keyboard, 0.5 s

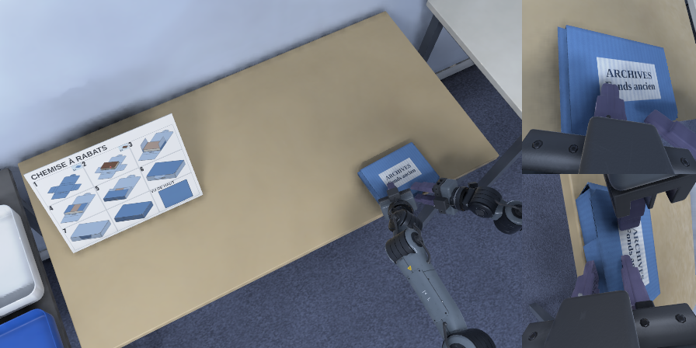R 472 1468 631, -67 62 41, -33 -74 58, 32. L 394 1463 642, 5 61 79, 90 -36 23, 0. Base. Camera 1520, 0 90 43, 100 0 0

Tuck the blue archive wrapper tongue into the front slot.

R> a7 f5 w9
